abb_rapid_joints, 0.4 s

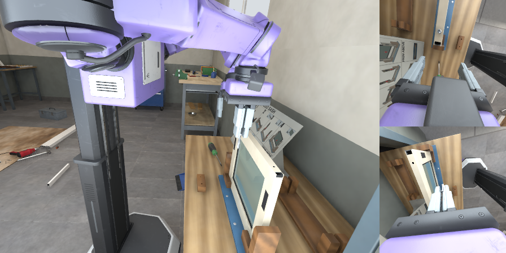R joints 109 65 75 121 -48 -106 -10, 431 -240 324, 0 0 -100, -99 -15 0, 8. L joints 117 31 60 114 -55 -62 7, 435 30 283, 4 -26 -97, -99 -15 0, 85. Torso joints 834. Base. Camera 353 -678 496, -11 92 -37, 99 13 5
T_ROB_R: MoveAbsJ [108.8,64.9,75.1,120.8,-48.4,-106.4,-10.0], vmax, fine, tool0;
T_ROB_R: g_MoveTo 8.0;
T_ROB_L: MoveAbsJ [116.7,31.3,60.0,113.8,-55.1,-61.8,7.1], vmax, fine, tool0;
T_ROB_L: g_MoveTo 85.0;
Set_torso [834.2];
Set_base [0.0,0.0,0.0];

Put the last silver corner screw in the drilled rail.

T_ROB_R: MoveAbsJ [105.5,63.3,78.1,105.1,-48.1,-109.7,-22.1], vmax, fine, tool0;
T_ROB_R: g_MoveTo 0.2;
T_ROB_L: MoveAbsJ [116.5,31.3,59.9,113.8,-55.4,-61.5,7.2], vmax, fine, tool0;
Set_torso [836.4];
Set_base [-0.1,0.0,0.0];
